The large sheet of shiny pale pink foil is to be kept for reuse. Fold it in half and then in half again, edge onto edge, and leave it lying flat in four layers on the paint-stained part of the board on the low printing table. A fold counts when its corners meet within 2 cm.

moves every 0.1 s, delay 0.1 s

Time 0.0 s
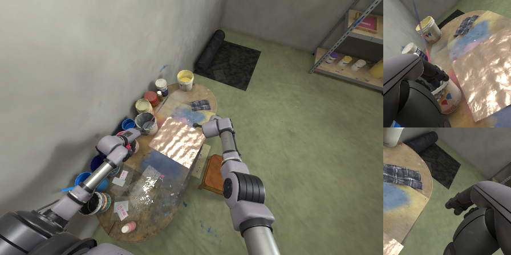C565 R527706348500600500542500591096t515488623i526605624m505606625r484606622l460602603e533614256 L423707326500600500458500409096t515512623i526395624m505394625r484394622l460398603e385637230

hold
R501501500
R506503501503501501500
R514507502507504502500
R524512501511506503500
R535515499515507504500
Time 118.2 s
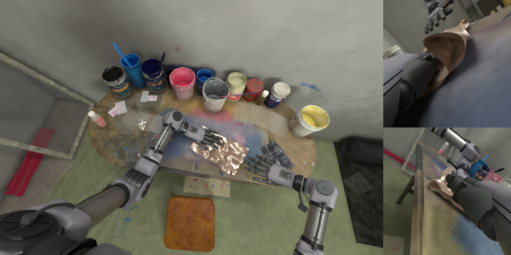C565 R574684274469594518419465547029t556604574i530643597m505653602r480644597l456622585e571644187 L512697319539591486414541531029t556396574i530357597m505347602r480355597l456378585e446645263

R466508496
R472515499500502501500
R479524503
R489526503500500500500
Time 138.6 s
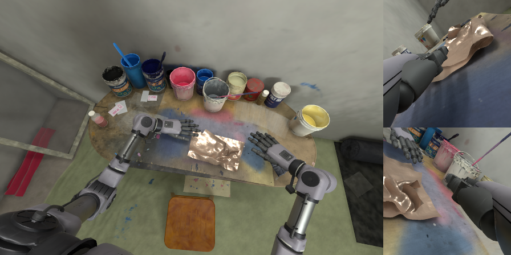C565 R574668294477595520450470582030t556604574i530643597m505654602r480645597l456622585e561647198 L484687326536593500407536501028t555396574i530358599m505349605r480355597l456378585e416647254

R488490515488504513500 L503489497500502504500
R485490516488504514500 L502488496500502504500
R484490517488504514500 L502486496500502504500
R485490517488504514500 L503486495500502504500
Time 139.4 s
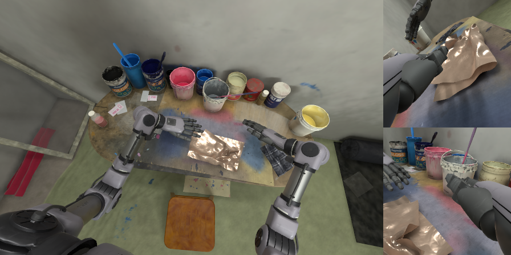C565 R562659306442581493469486594030t556604574i530643597m505654602r480645597l456622585e559641220 L485676322524597499403524507028t555396574i530359600m505347602r480355597l456378585e420648254

R486491516489504513500 L502486495500502504500
R487492514490504511500 L502488495500502503500
R490493511492503509500 L502490496500502503500
R494496506495502506500
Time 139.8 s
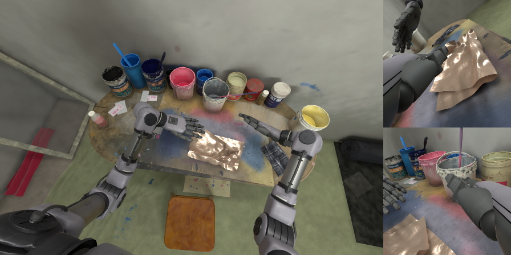C565 R555655313427566484476497597030t556604574i530643597m505654602r480645597l456622585e558637228 L486670320519598499402519510028t555396574i530359600m505347602r480355597l456378585e424649255

hold
R500500500500500500500 L500500500
hold
hold
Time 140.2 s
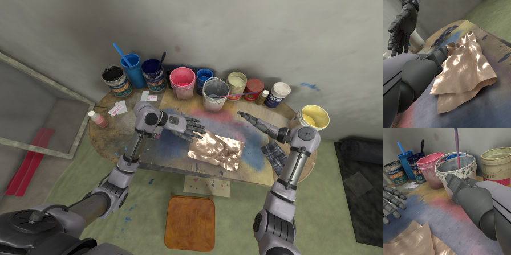C565 R553654314423562482478500597030t556604574i530643597m505654602r480645597l456622585e558636230 L486669320517598498402517511028t555396574i530359600m505347602r480355597l456378585e426649255

R500501500
hold
R500501500 L501500501
hold
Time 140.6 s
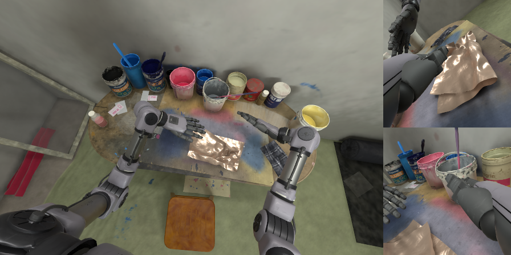C565 R553654314423562482477500597030t556604574i530643597m505654602r480645597l456622585e558636230 L486669320517598498402517511028t555396574i530359600m505347602r480355597l456378585e426649255

R501500501
hold
hold
B497497498
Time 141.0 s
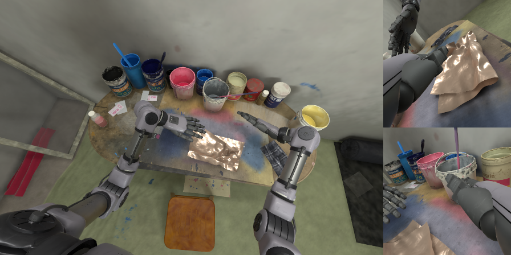C565 R554654315423562482477500597030t556604574i530643597m505654602r480645597l456622585e558636230 L486669320517598498402517511028t555396574i530359600m505347602r480355597l456378585e426649255

B489487491
B479475483
B471465478
L505502492 B468462476
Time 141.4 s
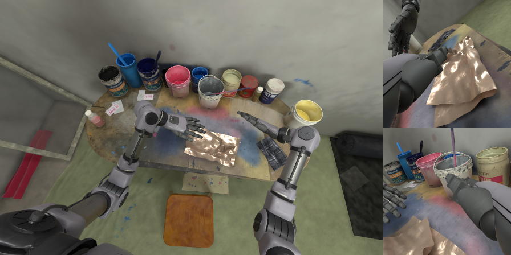C565 R553654315423562482477500597030t556604574i530643597m505654602r480645597l456622585e557636232 L486668321517599498402517511028t555396574i530359600m505347602r480355597l456378585e425649256

B471466478
B480477485
B492490494
hold
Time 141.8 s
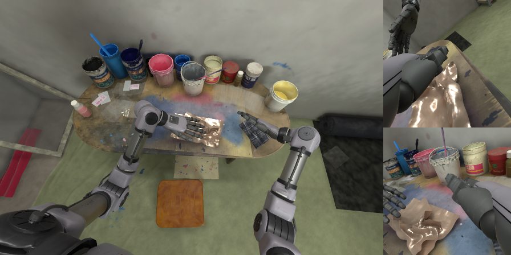C565 R554654314424562482478501597030t556604574i530643597m505654602r480645597l456622585e557636232 L487669319517598498402518511028t555396574i530359600m505347602r480355597l456378585e425648257

hold
hold
hold
hold
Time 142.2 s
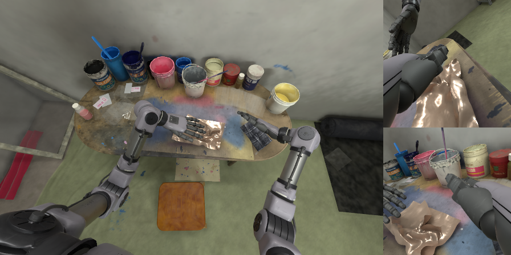C565 R553654315423562482477500597030t556604574i530643597m505654602r480645597l456622585e558636229 L486668320517598498402517511028t555396574i530359600m505347602r480355597l456378585e426649255

hold
hold
Ri500500501
Rt512491505i499494506m500497503r500497503
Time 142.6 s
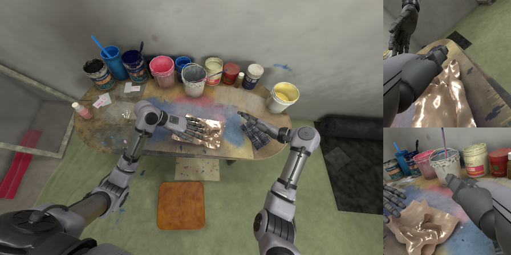C565 R553654315423562482477500597030t556604574i530643597m505654602r480645597l456622585e558636230 L486668320517598498402517511028t555396574i530359600m505347602r480355597l456378585e426649255

Rt523466522i498487514m500486512r502477516l502490509
Rt513435539i497472522m500471519r507425518l510456519
Rt477413545i497472520m500463518r509402482l516424498
Rt444418531m500472512r506424454l514429470
